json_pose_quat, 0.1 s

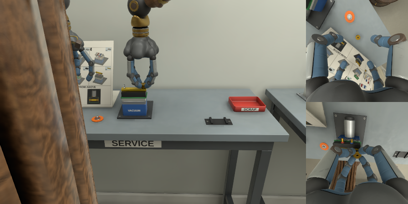R 636 -252 140, 0 0 -100, -74 -67 0, 21, tips 0 -19 178, 21 -1 178, 1 22 178, -20 0 177. L 674 28 165, 0 0 -100, -99 13 0, 115, tips 0 67 179, 67 0 178, 0 -67 179, -67 0 179. Base. Camera -231 -221 465, 90 -7 -43, -9 -100 -2
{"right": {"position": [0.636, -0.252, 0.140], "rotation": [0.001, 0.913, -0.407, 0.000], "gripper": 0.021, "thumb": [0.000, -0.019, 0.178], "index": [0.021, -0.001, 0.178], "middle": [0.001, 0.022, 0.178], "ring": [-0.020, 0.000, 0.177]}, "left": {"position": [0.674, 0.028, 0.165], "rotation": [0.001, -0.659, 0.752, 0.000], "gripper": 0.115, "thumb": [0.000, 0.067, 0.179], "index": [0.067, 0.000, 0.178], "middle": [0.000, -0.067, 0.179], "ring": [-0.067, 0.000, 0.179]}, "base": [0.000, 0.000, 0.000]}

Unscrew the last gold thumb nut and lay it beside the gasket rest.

{"right": {"position": [0.636, -0.251, 0.145], "rotation": [0.001, 0.916, -0.402, 0.000], "gripper": 0.006, "thumb": [0.000, -0.003, 0.168], "index": [-0.005, 0.003, 0.162], "middle": [0.000, -0.007, 0.161], "ring": [0.003, 0.002, 0.163]}, "left": {"gripper": 0.116, "thumb": [0.000, 0.068, 0.179], "index": [0.068, 0.000, 0.178], "middle": [0.000, -0.068, 0.179], "ring": [-0.068, 0.000, 0.179]}}
